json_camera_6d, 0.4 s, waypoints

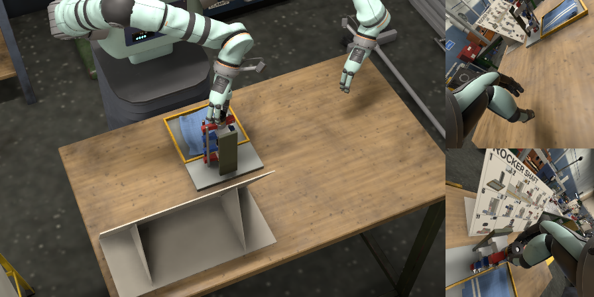R -6 -85 1765, 1 61 79, -50 69 -52, 24, tips 14 21 104, 18 57 105, 4 57 105. L 360 -190 1965, 1 61 79, 45 -71 54, 40, tips 13 -13 104, 18 -65 105, 3 -66 105. Base. Camera 1549, -1 -61 -79
{"right": {"position": [-0.006, -0.085, 1.765], "rotation": [0.864, 0.393, -0.314, -0.503, 0.690, -0.521], "gripper": 0.024, "thumb": [0.014, 0.021, 0.104], "index": [0.018, 0.057, 0.105], "middle": [0.004, 0.057, 0.105]}, "left": {"position": [0.360, -0.190, 1.965], "rotation": [-0.894, -0.348, 0.281, 0.447, -0.712, 0.541], "gripper": 0.040, "thumb": [0.013, -0.013, 0.104], "index": [0.018, -0.065, 0.105], "middle": [0.003, -0.066, 0.105]}, "base": [0.000, 0.000, 0.000]}

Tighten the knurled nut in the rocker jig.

{"right": {"position": [-0.007, -0.085, 1.766], "rotation": [0.998, -0.056, 0.032, 0.064, 0.791, -0.609], "gripper": 0.026, "thumb": [0.013, 0.020, 0.104], "index": [0.017, 0.058, 0.105], "middle": [0.003, 0.059, 0.105]}, "left": {"position": [0.360, -0.191, 1.966], "rotation": [-0.894, -0.348, 0.281, 0.447, -0.712, 0.541], "gripper": 0.040, "thumb": [0.013, -0.012, 0.104], "index": [0.018, -0.065, 0.105], "middle": [0.003, -0.066, 0.105]}, "base": [0.000, 0.000, 0.000]}
